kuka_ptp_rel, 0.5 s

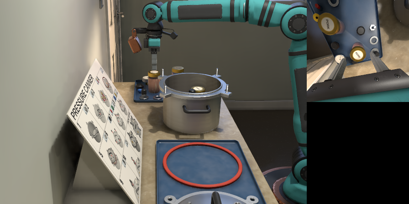R joints 26 9 86 0 85 -20, 683 -301 993, 0 0 -100, 11 99 0, 72. Camera 820 1115 1439, -9 -91 -40, -100 9 0

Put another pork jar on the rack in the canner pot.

PTP_REL {A1 -0.08, A2 0.11, A3 3.62, A4 0.00, A5 -3.73, A6 0.06}
